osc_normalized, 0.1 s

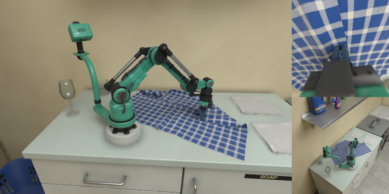R 359 -154 15, -2 -1 -100, -92 -39 2, 8. Camera -315 -536 484, 57 69 -44, 77 -64 -2

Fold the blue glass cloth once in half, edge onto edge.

[0.011, 0.005, 0.005, 0.000, 0.000, 0.000, 0.93]
